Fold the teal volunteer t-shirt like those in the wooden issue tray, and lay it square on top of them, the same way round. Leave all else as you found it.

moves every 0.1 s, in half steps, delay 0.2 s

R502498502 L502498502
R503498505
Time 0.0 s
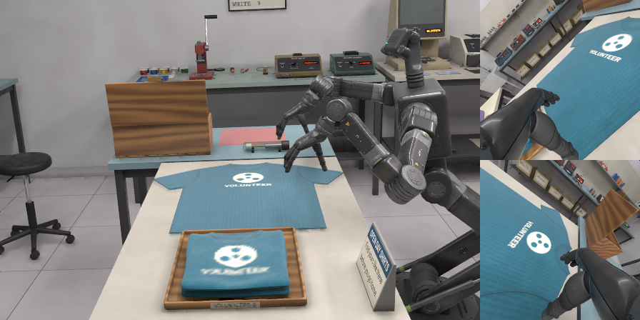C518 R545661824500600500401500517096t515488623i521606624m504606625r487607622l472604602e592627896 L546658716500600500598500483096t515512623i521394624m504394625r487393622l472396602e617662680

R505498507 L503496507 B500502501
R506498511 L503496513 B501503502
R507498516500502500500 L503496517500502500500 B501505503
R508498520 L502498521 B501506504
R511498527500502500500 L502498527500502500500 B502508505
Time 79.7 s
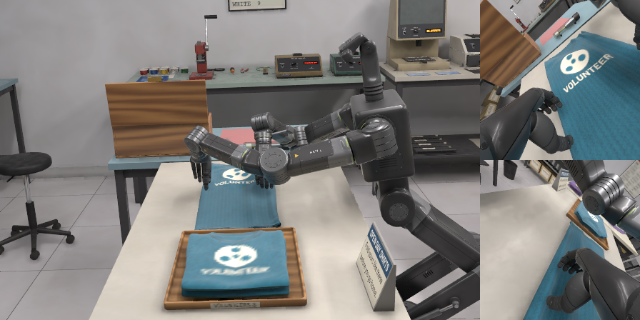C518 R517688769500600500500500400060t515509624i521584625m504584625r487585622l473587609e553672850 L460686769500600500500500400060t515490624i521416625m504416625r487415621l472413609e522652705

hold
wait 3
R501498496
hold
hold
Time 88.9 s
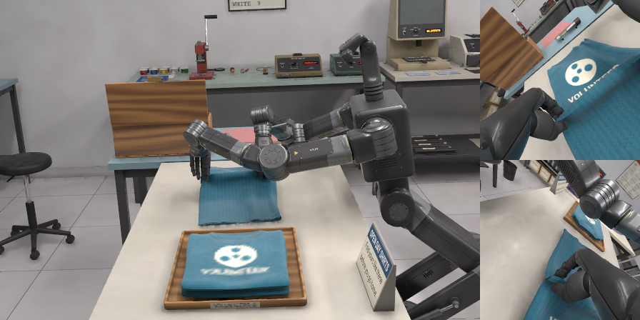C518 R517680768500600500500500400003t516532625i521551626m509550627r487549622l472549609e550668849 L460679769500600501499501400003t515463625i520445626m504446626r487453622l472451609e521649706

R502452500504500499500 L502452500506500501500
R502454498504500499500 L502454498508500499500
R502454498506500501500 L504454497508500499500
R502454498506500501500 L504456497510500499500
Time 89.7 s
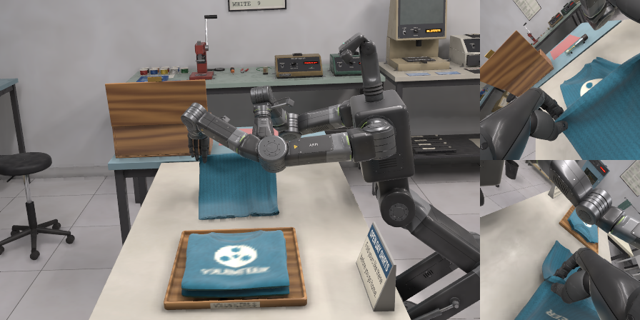C518 R517663768500600506500506400003t516532625i521551626m508550626r487549622l472549609e543656845 L460662769500600510499510401003t515463625i520445627m504446626r487453622l472451609e520641704

R502490500502500500500 L502490500
hold
hold
hold
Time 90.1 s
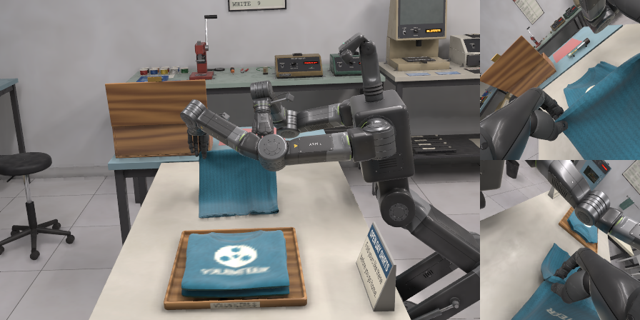C518 R517658768500600508500508400003t516532625i521550626m508550626r487549622l472549609e541653844 L460658769500599513499513401003t515463625i520445627m504446626r487453622l472451609e520640704

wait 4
R502496500 L504496499
R504486499500500502500e504488499 L504484499e505492509
R504468499e510472497 L504466497502498502500e513472519
R506448499e515454492 L506446499e520448528
R506438497e515444490 L508436499500500502500e523428533
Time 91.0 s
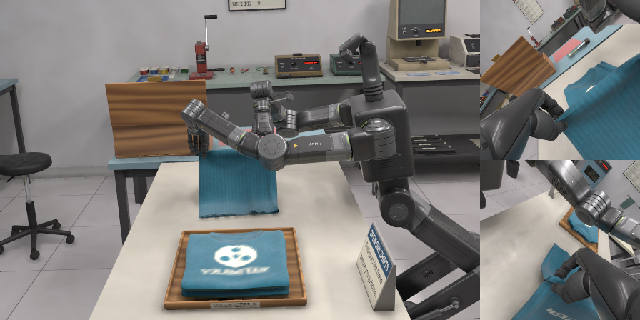C518 R517658768500600509500509400003t516532625i521550626m508550626r487549622l472549609e541652844 L460658769500599513499513401003t515463625i520445627m504446626r487453622l472451609e520640704

R504440497e513444490 L506438499e521420536
R500446500e511448490 L500446500e518418532
R498454500e511456492 L500456500e518422528
R498460500e513460494 L500462500e518422526
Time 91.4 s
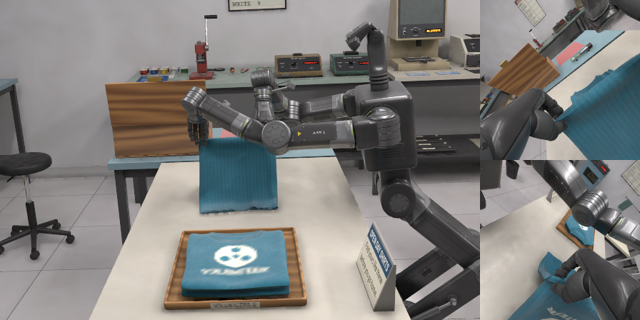C518 R518647768499600509500509400003t516532625i521550626m508550626r487549622l472549609e544642842 L461646769499599514499514401003t515463625i520445627m504446626r487453622l472451609e523628710

R500468500e516464496 L502470498e520422526
R502484500500500500500e512482496 L502486498500500500500e511448521
hold
hold
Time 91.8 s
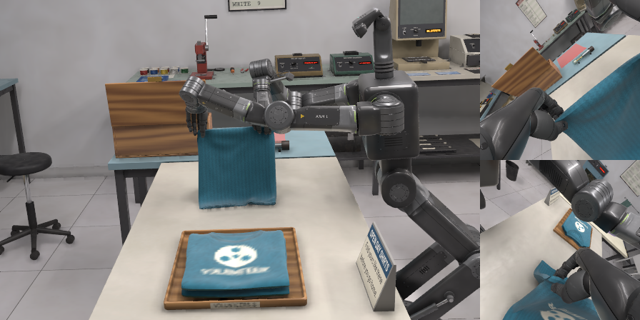C518 R517639768500600509500509400003t516532625i521550626m508550626r487549622l472549609e547633841 L460638769500599514499514401003t515463625i520445627m504446626r487453622l472451609e527613715

hold
hold
hold
hold
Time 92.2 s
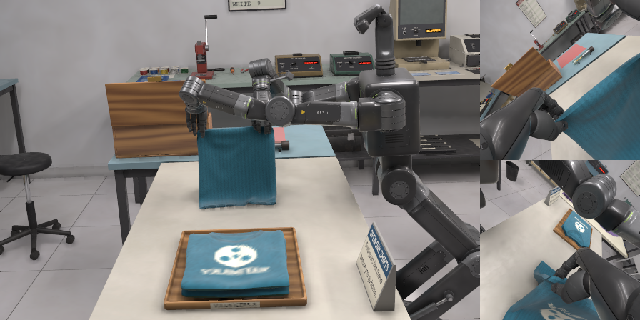C518 R517639769500600509500509400003t516532625i521550626m508550626r487549622l472549609e547633841 L460639769500599514499514401003t515463625i520445627m504446626r487453622l472451609e528611716

hold
hold
hold
hold
hold
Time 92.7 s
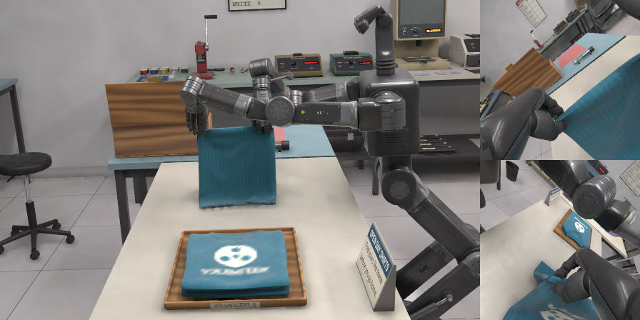C518 R517638768500600509500509400003t516532625i521550626m508550626r487549622l472549609e547633841 L460638769500599514499514401003t515463625i520445627m504446626r487453622l472451609e527611716

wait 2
R502492498 L506492499
R502484498502500500500 L506484499502500500500
R504476497 L506476497506500499500
R506470499504500499500e492468503 L505470495508500499500
R506462499e493454507 L507462495510500501500e494492485
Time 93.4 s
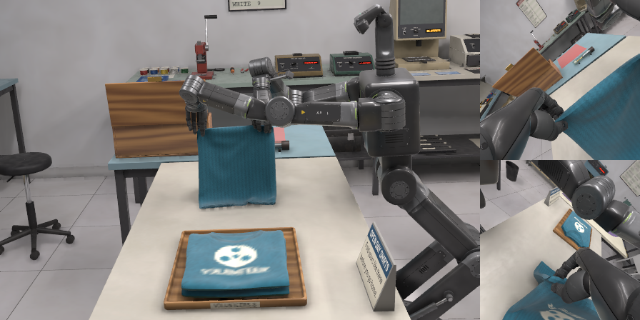C518 R517637768500600509500509400003t516532625i521550626m508550626r487549622l472549609e547632840 L460637769500599514499514401003t515463625i520445627m504446626r487453622l472451609e527610716

R506454499504500501500e490450503 L508454497510500501500e499488480
R508450497504502501500e491456495 L510452497510498501500t504464482
R508454497506502499500e491454495 L510454497512498498500
R508452497506500499500e494444499 L512454496512500498500
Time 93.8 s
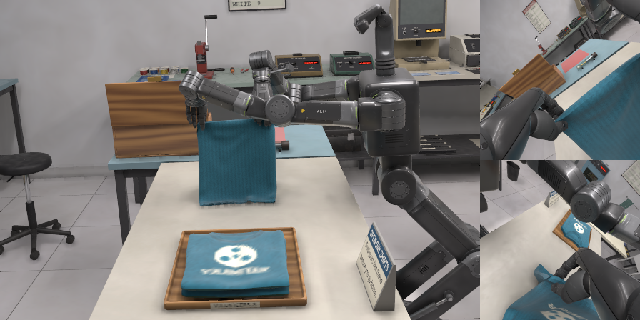C518 R518632768500599511500511401003t516532625i521550626m508550626r487549622l472549609e545624841 L460632769500598520499520402003t516463625i520445627m504446626r487453622l472451609e527609713

R510454499e496450501 L512452496512500498500
R510452499504500501500e497456496 L512452498510500501500
R512452498e500456498 L514454498510500501500
R514452498504500501500e502446502 L516452498510500501500
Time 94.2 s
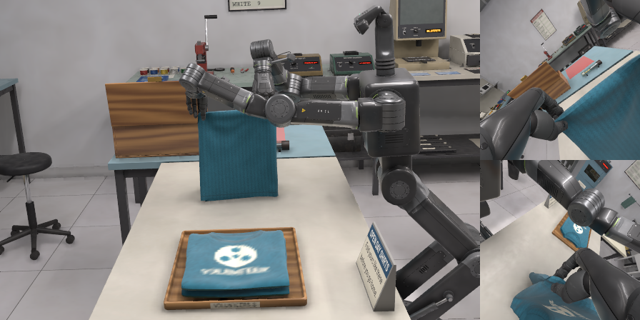C518 R519623768500599514499514401003t516532625i521550626m508550626r487549622l472549609e544615841 L461623769500596527500527404003t516463625i520445627m504446626r487453622l472451609e527609710

R516454500504500499500e502452500 L516454496510500499500
R518454500504500499500e501462496 L518454498510500499500
R520452497504500499500e503458496 L520454497510500499500
R520454497e508448501 L524456497510500499500
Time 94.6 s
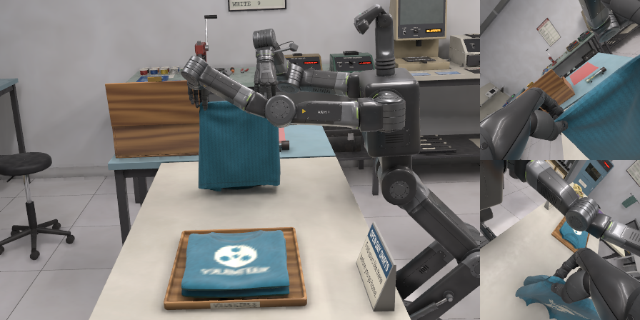C518 R521613768500599517499517401003t516532625i521550626m508550626r487549622l472549609e544605841 L464613769500594534500534406003t516463625i520444627m503446626r487453622l472451609e526608709

R522456497504500499500e508452499 L524456497508500499500
R522460499e505462495 L522460499508500501500
R520466499502500500500e508466497 L520464499506500501500
R514474500e508470501 L516474500506500499500
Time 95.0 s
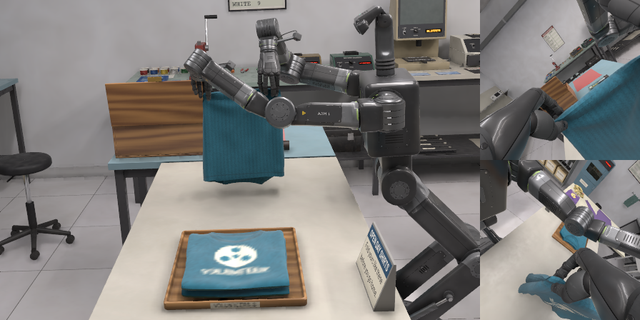C518 R525604768500598519499519402003t516532625i521550626m508550626r487549622l472549609e546596840 L467604768501592540500540408003t516463625i520444627m503445626r487453622l472451609e526609707

R510482499502500502500e508474503 L512478500
R508492499e504488501
Re504492503 L504492499
hold
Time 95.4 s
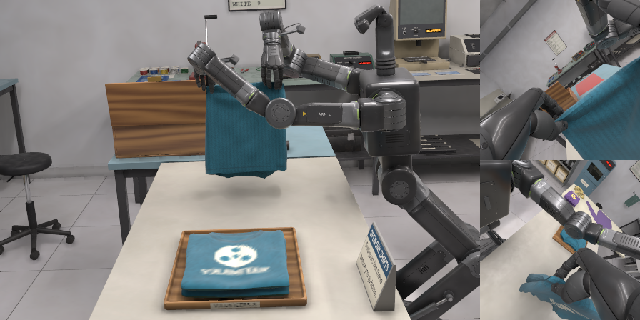C518 R527599768500598520499520402003t516532625i521550626m508550626r487549622l472549609e547591840 L470599769500590543500543410003t516463625i520444627m503445626r487453622l472451609e526610706

hold
hold
hold
hold
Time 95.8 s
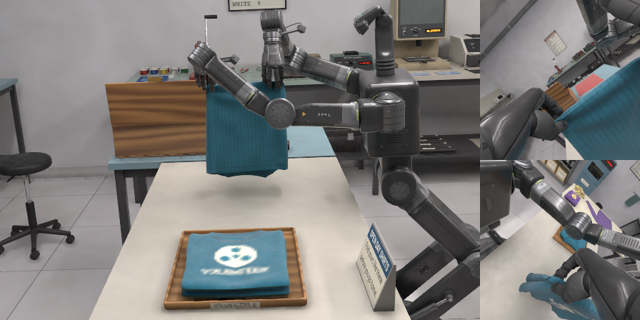C518 R528599768500598521499521402003t516532625i521550626m508550626r487549622l472549609e548589841 L470599769501590543500543410003t516463625i520444627m503445626r487453622l472451609e526610706

R504498499 L504498499
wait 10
B500503500
B500511500
B501522500
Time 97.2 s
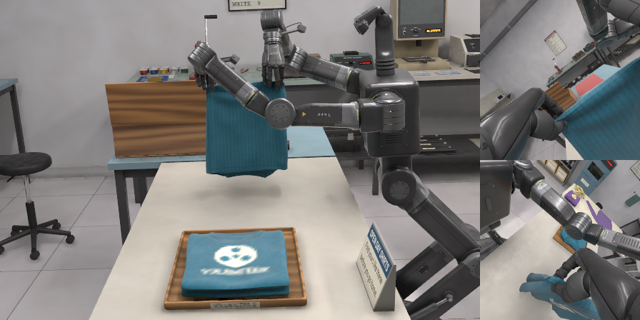C518 R528599768500598521499521402003t516532625i521550626m508550626r487549622l472549609e548589841 L470599769501590543500543410003t516463625i520444627m503445626r487453622l472451609e526610706

B501533500
B501543501
B501552501
B501559501
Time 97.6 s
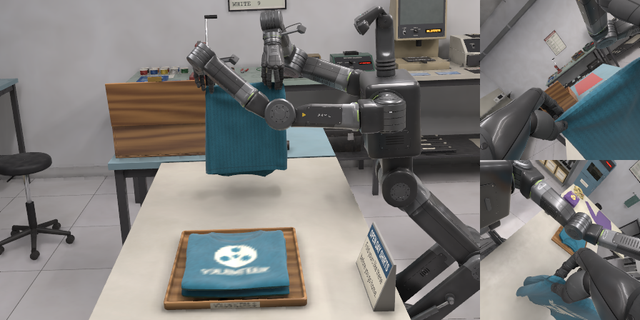C518 R527599762500598520499520402003t516532625i521550626m508550626r487549622l472549609e546589833 L469598762500590543500543410003t516463625i520444627m503445626r487453622l472451609e525610698

B501563500
B502566501
B502566501
B502565501
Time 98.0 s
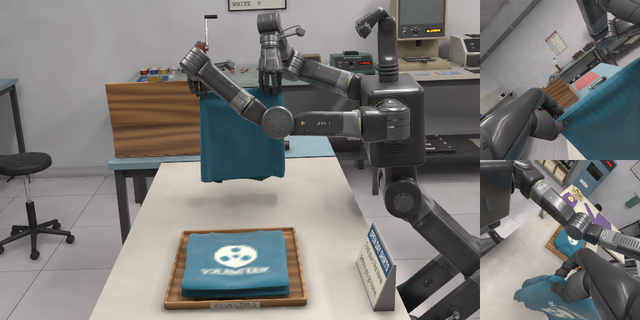C518 R524599737500598521500521402003t516532625i521550626m508550626r487549622l472549609e543589810 L466599738501590543500543410003t516463625i520444627m503445626r487453622l472451609e522610675

B501561500
B501555500
B501548500
B501538501
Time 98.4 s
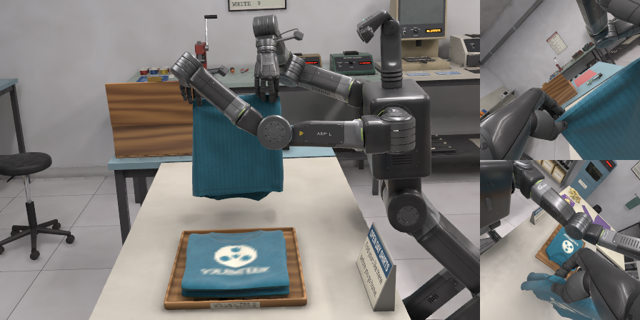C518 R520599710500598521500521402003t516532625i521550626m508550626r487549622l472549609e540589784 L462599711500590544500544410003t516463625i520444627m503445626r487453622l472451609e518610649

B501529501
B500517500
hold
hold
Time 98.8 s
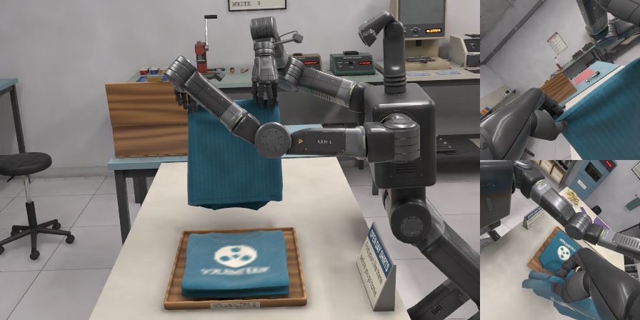C518 R518599693500598521500521402003t516532625i521550626m508550626r487549622l472549609e537589767 L460599694500590544501544410003t516463625i520444627m503445626r487453622l472451609e516610633

hold
hold
R501498494
hold
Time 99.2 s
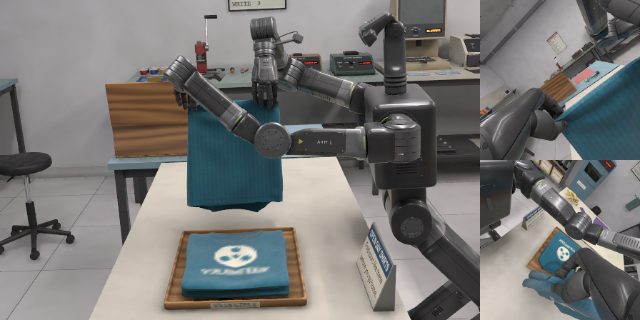C518 R518599693500598521500521402003t516532625i521550626m508550626r487549622l472549609e537589766 L461598694500590543500543410003t516463625i520444627m503445626r487453622l472451609e516610631

hold
hold
hold
hold
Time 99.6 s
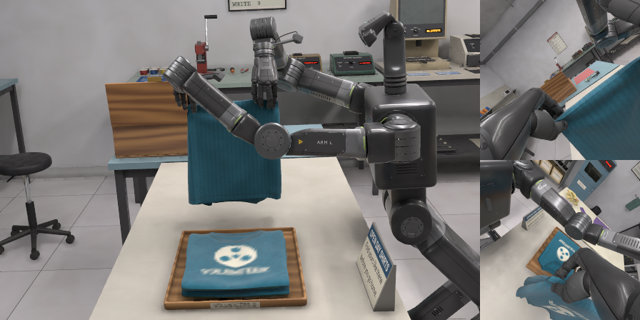C518 R518599692500598521500521402003t516532625i521550626m508550626r487549622l472549609e537589765 L460599693500590544501544410003t516463625i520444627m503445626r487453622l472451609e516610631

hold
hold
hold
hold
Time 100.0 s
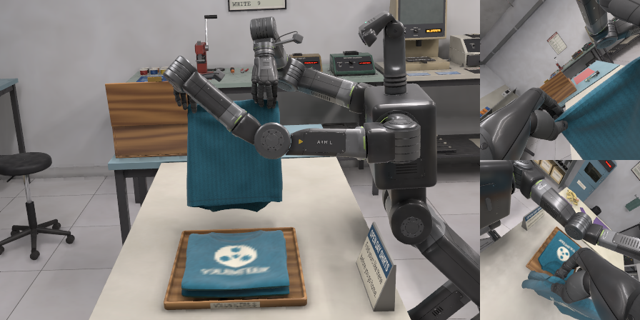C518 R518599693500598521500521402003t516532625i521550626m508550626r487549622l472549609e537589765 L460599693500590543501543410003t516463625i520444627m503445626r487453622l472451609e516610631

hold
hold
hold
hold
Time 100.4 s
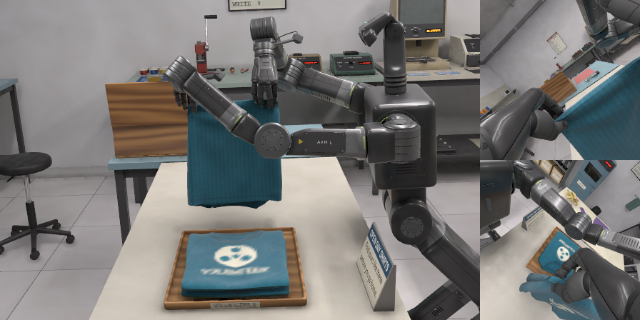C518 R518599693500598521500521402003t516532625i521550626m508550626r487549622l472549609e537589765 L460599693500590543500543410003t516463625i520444627m503445626r487453622l472451609e516610631

hold
hold
hold
hold
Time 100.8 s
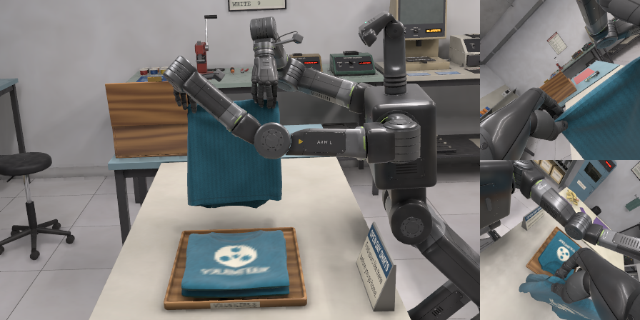C518 R518599693500598521500521402003t516532625i521550626m508550626r487549622l472549609e537589765 L460599693500590543500543410003t516463625i520444627m503445626r487453622l472451609e516610631

hold
hold
hold
hold
